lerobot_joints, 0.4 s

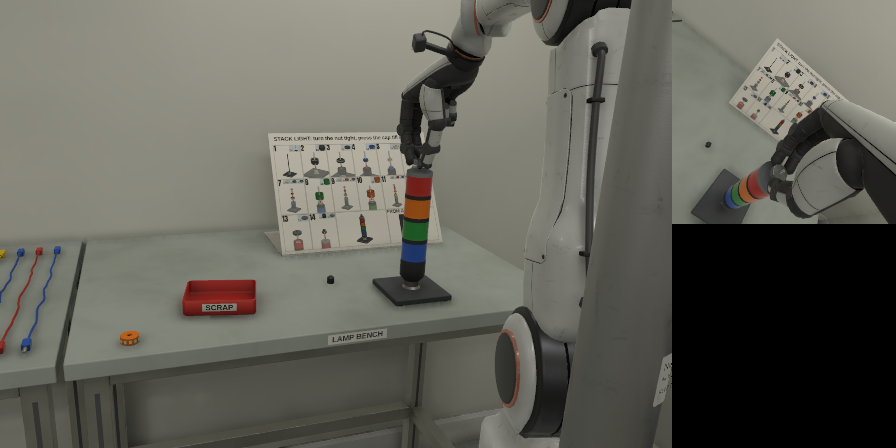R joints 36 4 90 0 61 -46, 582 -295 278, 0 -1 -100, 97 -23 0, 17, tips 22 48 176, 33 87 178, 9 86 177, -15 61 79, -31 60 72. Torso joints 389. Camera -215 487 461, 77 -57 -28, -58 -81 4
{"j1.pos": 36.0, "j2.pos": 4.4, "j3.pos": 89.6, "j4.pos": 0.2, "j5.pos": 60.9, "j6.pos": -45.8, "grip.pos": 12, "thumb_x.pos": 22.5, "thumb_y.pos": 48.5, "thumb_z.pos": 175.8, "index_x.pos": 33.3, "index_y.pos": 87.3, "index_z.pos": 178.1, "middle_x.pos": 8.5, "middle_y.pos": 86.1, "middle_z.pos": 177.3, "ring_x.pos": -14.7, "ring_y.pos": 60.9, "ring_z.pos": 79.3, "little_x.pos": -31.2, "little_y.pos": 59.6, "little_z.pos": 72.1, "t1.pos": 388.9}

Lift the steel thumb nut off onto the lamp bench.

{"j1.pos": 41.5, "j2.pos": 13.5, "j3.pos": 78.6, "j4.pos": 9.6, "j5.pos": 82.1, "j6.pos": -88.6, "grip.pos": 1, "thumb_x.pos": 22.5, "thumb_y.pos": 58.3, "thumb_z.pos": 173.0, "index_x.pos": 32.5, "index_y.pos": 81.8, "index_z.pos": 176.3, "middle_x.pos": 8.5, "middle_y.pos": 82.6, "middle_z.pos": 175.6, "ring_x.pos": -15.0, "ring_y.pos": 61.5, "ring_z.pos": 78.9, "little_x.pos": -30.3, "little_y.pos": 59.1, "little_z.pos": 72.5, "t1.pos": 388.9}
